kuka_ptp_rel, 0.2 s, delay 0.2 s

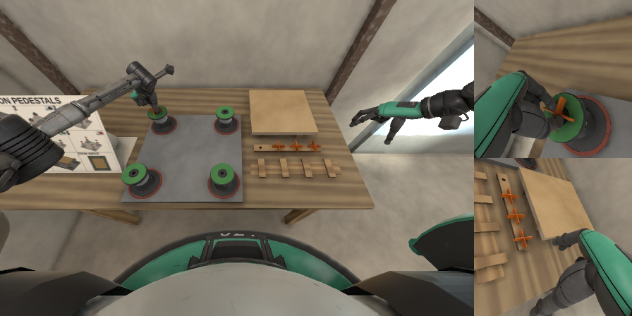R joints 26 79 -30 81 112 -59 -59, 464 -465 156, 0 0 -100, 71 70 0, 96, tips 15 -12 123, 24 106 124, 6 106 126, -10 40 66, -21 39 59. L joints 66 39 -71 64 34 -71 78, 641 356 106, 0 1 -100, -68 -73 -1, 0, tips 15 -37 125, 16 -58 125, 7 -45 63, -10 -43 56, -22 -42 51. Torso joints 314. Base. Head 0 55. Camera 96 0 577, 53 0 -85, 0 -100 0

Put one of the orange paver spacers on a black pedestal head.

R: PTP_REL {A1 0.08, A2 -0.08, A3 -0.01, A4 -0.05, A5 -0.09, A6 -0.06, A7 0.04}
L: PTP_REL {A1 -0.02, A2 -0.15, A3 -0.01, A4 -0.25, A5 0.06, A6 -0.01, A7 -0.15}
